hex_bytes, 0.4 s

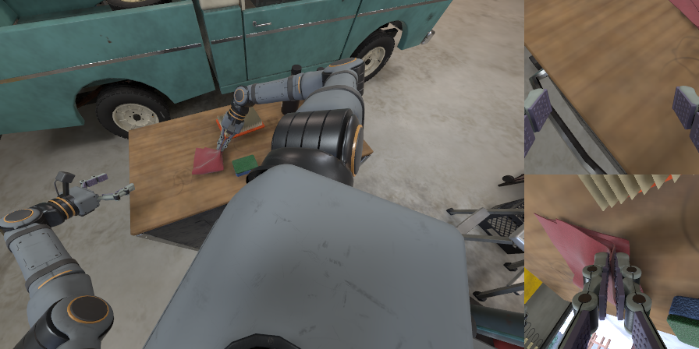R -172 600 452, -50 79 -36, 87 45 -22, 4. L -495 550 265, 29 55 79, 94 -1 -34, 106. Camera 636, 0 88 47, 100 0 0

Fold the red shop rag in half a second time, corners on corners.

80273B68D55C8217C6A67800800800800800800000
